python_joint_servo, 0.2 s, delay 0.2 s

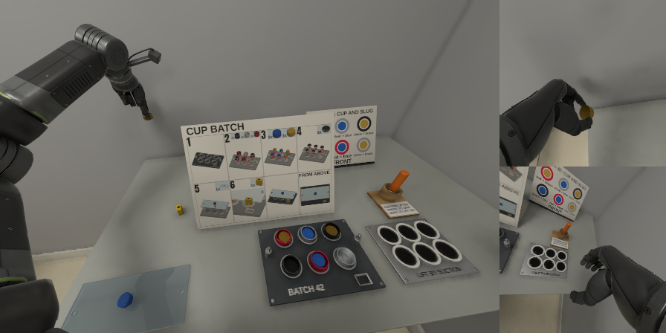R joints 130 91 -82 126 -88 92 -146, 371 -381 222, 0 0 -100, 100 0 0, 60, tips 15 9 124, 21 85 126, 4 85 125, -12 85 122, -27 83 111. L joints 129 59 -101 66 69 -85 48, 586 547 240, 0 0 -100, -71 -71 -1, 16, tips 15 -24 124, 15 -64 125, 7 -45 63, -10 -42 57, -22 -42 51. Torso joints 189. Base. Camera 155 27 461, 72 25 -65, 29 -96 -5
right.servo_j([2.275, 1.587, -1.429, 2.190, -1.543, 1.607, -2.540])
right.gripper.move(0.060)
right.move_thumb(0.015, 0.009, 0.124)
right.move_index(0.021, 0.085, 0.126)
right.move_middle(0.004, 0.085, 0.125)
right.move_ring(-0.012, 0.085, 0.122)
right.move_little(-0.027, 0.083, 0.111)
left.servo_j([2.243, 1.032, -1.756, 1.144, 1.209, -1.485, 0.831])
left.gripper.move(0.016)
left.move_thumb(0.015, -0.024, 0.124)
left.move_index(0.015, -0.064, 0.125)
left.move_middle(0.007, -0.045, 0.063)
left.move_ring(-0.010, -0.042, 0.057)
left.move_little(-0.022, -0.042, 0.051)
torso.move(0.189)
base.move(0.000, 0.000, 0.000)

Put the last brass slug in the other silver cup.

right.servo_j([2.274, 1.587, -1.430, 2.190, -1.544, 1.605, -2.540])
right.move_index(0.021, 0.084, 0.126)
right.move_little(-0.028, 0.087, 0.109)
left.servo_j([2.372, 0.941, -1.684, 1.061, 1.281, -1.610, 0.633])
left.gripper.move(0.001)
left.move_thumb(0.016, -0.035, 0.122)
left.move_index(0.017, -0.053, 0.122)
left.move_middle(0.007, -0.044, 0.063)
left.move_ring(-0.010, -0.043, 0.056)
left.move_little(-0.021, -0.041, 0.052)
